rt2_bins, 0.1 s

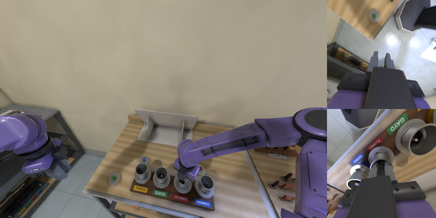R 359 -152 139, 0 0 -100, 75 66 0, 21. L 391 298 303, 0 0 -100, -99 -14 0, 21. Base. Camera 137 -15 713, 80 -14 -58, -18 -98 0

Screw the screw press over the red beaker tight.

0 128 128 127 128 128 173 197 128 128 128 128 128 128 197 128 128 128
